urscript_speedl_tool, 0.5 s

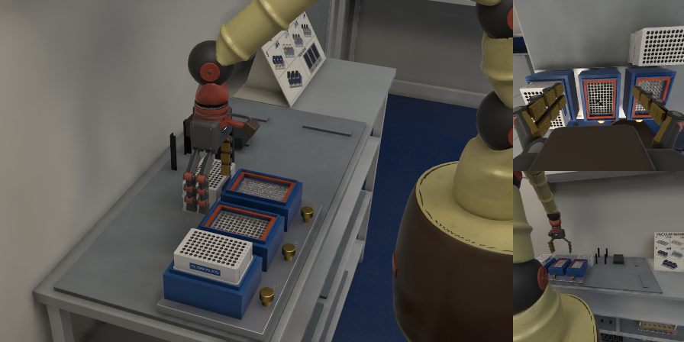R -66 736 1081, 0 100 -1, 33 1 94, 132. Base. Camera 1752, 2 53 85, 100 -3 0

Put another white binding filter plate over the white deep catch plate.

speedl(in_tool([0.088, 0.202, 0.051, 0.00, 0.00, 0.00]), a=5)
rq_move(0)
set_base([0.000, 0.000, 0.000])
